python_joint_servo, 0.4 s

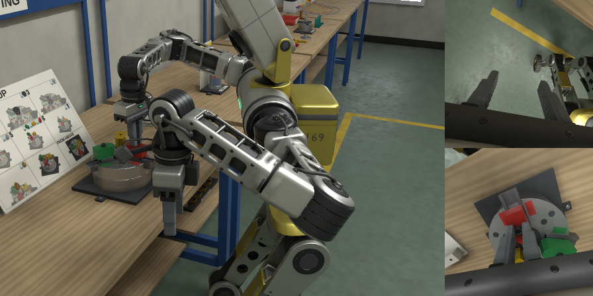R joints 103 33 -93 109 -78 90 109, 393 -92 144, 0 0 -100, 55 83 0, 12. L joints 84 99 -54 122 108 -115 19, 259 420 222, 0 0 -100, -13 -99 0, 62. Torso joints 395. Base. Camera 210 1190 725, -4 -90 -43, -100 4 2
right.servo_j([1.802, 0.572, -1.627, 1.898, -1.360, 1.575, 1.903])
right.gripper.move(0.012)
left.servo_j([1.466, 1.731, -0.938, 2.122, 1.882, -2.005, 0.330])
left.gripper.move(0.062)
torso.move(0.395)
base.move(0.000, 0.000, 0.000)

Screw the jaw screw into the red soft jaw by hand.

right.servo_j([1.853, 0.570, -1.685, 1.898, -1.339, 1.535, 2.655])
right.gripper.move(0.000)
left.servo_j([1.467, 1.727, -0.936, 2.121, 1.882, -2.008, 0.333])
